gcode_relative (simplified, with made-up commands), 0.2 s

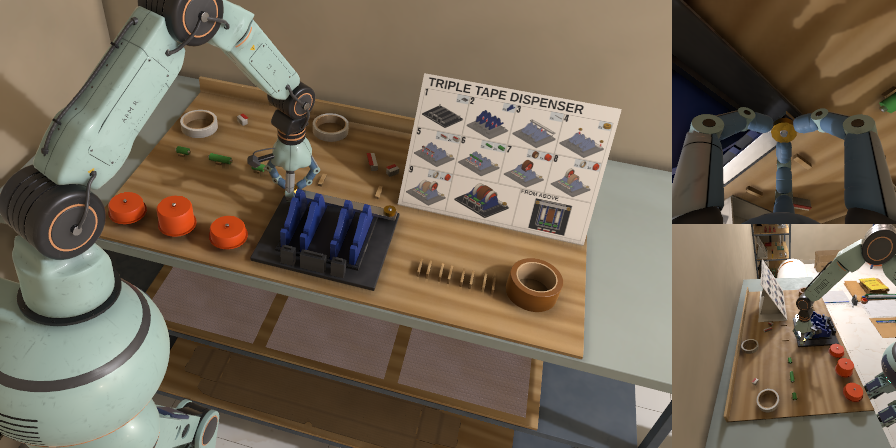R 456 -206 43, 0 1 -100, 96 29 0, 25, tips 0 -22 132, 18 10 133, -17 10 133. Base. Camera -607 -635 1035, 69 21 -69, 32 -95 3

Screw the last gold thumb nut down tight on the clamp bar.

G91 G1 X0.0 Y0.0 Z0.0 A0.0 B0.0 C-4.2 S24.5
M100 (thumb) 0.0 2.1 -0.5
M100 (index) 0.1 -0.3 -0.4
